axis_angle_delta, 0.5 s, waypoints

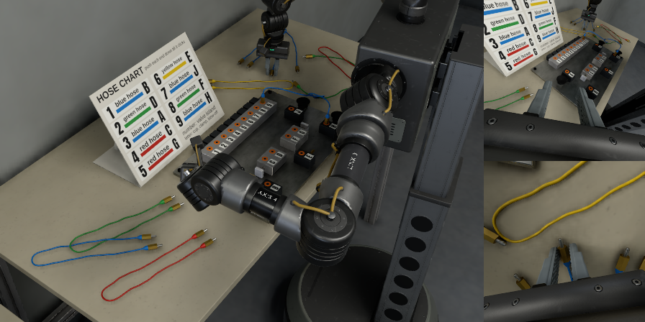R 532 -346 12, 0 0 -100, 98 21 0, 18. L 385 436 250, 30 -81 -50, -94 -34 0, 40. Base. Camera -110 1389 1232, 30 -68 -67, -91 -41 1

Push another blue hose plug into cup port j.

right position: 0.0 -0.5 0.5; rotation: 0.98 0.21 0.00 32.6
left position: 0.0 0.0 0.0
base: 0.0 0.0 0.0
